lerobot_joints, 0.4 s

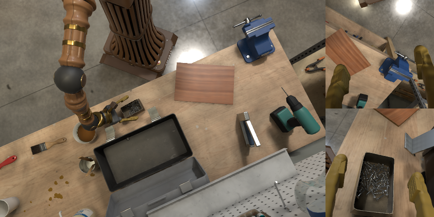R joints 92 76 -1 71 49 -67 17, 267 -549 75, 57 59 -57, 72 -69 0, 95. L joints 147 -8 41 88 -18 -62 48, 430 -24 422, 0 0 -100, 0 100 0, 100. Torso joints 607. Camera 460 -612 1208, -4 10 -99, 93 36 0
{"right_j1.pos": 92.0, "right_j2.pos": 76.0, "right_j3.pos": -1.5, "right_j4.pos": 71.3, "right_j5.pos": 49.3, "right_j6.pos": -66.8, "right_j7.pos": 17.0, "right_grip.pos": 95, "left_j1.pos": 147.1, "left_j2.pos": -8.1, "left_j3.pos": 41.2, "left_j4.pos": 87.9, "left_j5.pos": -18.5, "left_j6.pos": -62.5, "left_j7.pos": 47.9, "left_grip.pos": 100, "t1.pos": 607.3}

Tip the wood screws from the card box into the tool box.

{"right_j1.pos": 85.1, "right_j2.pos": 74.2, "right_j3.pos": 3.3, "right_j4.pos": 69.8, "right_j5.pos": 51.9, "right_j6.pos": -67.7, "right_j7.pos": 16.1, "right_grip.pos": 90, "left_j1.pos": 147.1, "left_j2.pos": -8.1, "left_j3.pos": 41.2, "left_j4.pos": 87.9, "left_j5.pos": -18.5, "left_j6.pos": -62.5, "left_j7.pos": 47.9, "left_grip.pos": 100, "t1.pos": 607.3}
